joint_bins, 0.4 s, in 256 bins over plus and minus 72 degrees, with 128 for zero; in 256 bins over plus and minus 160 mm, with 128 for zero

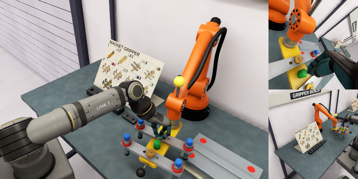R joints -83 -47 -83 104 -77 64 56, 465 -231 206, -3 0 -100, 76 -64 -2, 0, tips 13 32 105, 18 42 105, 3 45 106. Torso joints 556. Base. Camera 105 -602 782, 45 67 -60, 83 -55 1

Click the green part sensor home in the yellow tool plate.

130 126 130 131 126 127 130 1 131 150 115 126 113 120 129 121 123 128 128 128 128
